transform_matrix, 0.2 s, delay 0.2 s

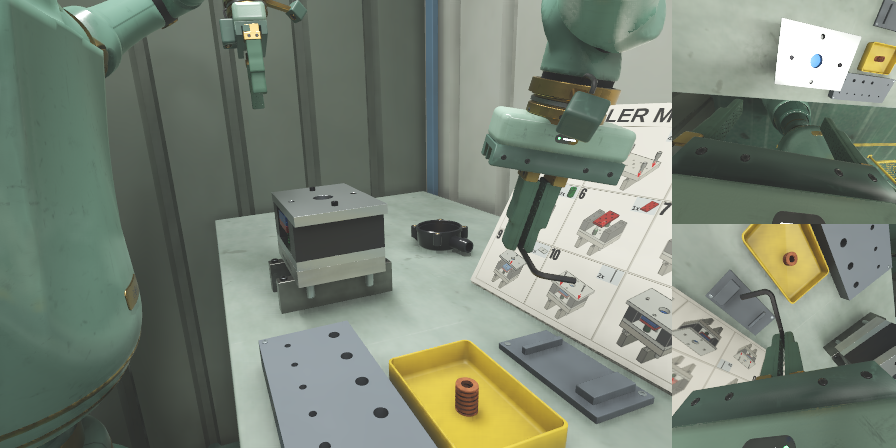R 551 -155 148, -14 21 -97, -89 40 22, 5. L 349 214 317, 0 -17 -99, -8 -98 17, 109. Base. Camera 265 -479 287, 26 92 -27, 95 -29 -7
right matrix: -0.435 -0.889 -0.141 0.551 -0.891 0.402 0.211 -0.155 -0.131 0.217 -0.967 0.148; gripper: 0.005
left matrix: 0.997 -0.076 -0.003 0.349 -0.075 -0.983 -0.166 0.214 0.010 0.165 -0.986 0.317; gripper: 0.109
base: 0.000 0.000 0.000

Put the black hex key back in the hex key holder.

right matrix: -0.232 -0.969 -0.088 0.564 -0.969 0.223 0.105 -0.166 -0.083 0.110 -0.991 0.114; gripper: 0.000
left matrix: 0.997 -0.083 -0.001 0.330 -0.083 -0.995 -0.061 0.239 0.004 0.061 -0.998 0.315
